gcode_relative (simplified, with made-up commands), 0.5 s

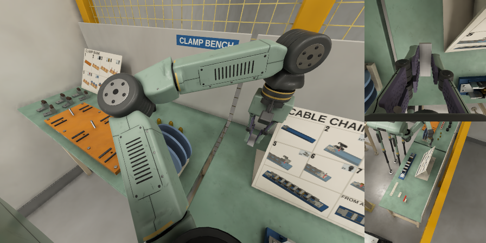R 596 -46 182, 3 0 -100, -17 -98 -1, 17. Base. Head 25 40. Camera 233 36 490, 69 32 -64, 42 -91 0

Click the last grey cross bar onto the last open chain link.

G91 G1 X-108.2 Y-87.7 Z-5.4 A-0.2 B-0.7 C3.1 S8.4
